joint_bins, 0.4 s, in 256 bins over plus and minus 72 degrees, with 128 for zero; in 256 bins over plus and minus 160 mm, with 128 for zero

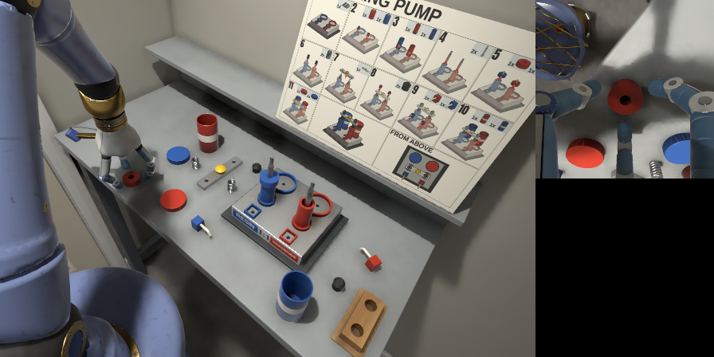R joints -37 31 7 110 -5 40 41, 385 293 26, 0 0 -100, 100 9 0, 57, tips 0 -36 146, 32 18 147, -31 18 147. Torso joints 530. Base. Camera 105 -231 589, 61 32 -73, 54 -84 8

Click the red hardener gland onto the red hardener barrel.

128 129 128 128 128 127 128 102 128 128 128 128 128 128 128 128 128 128 128 128 128
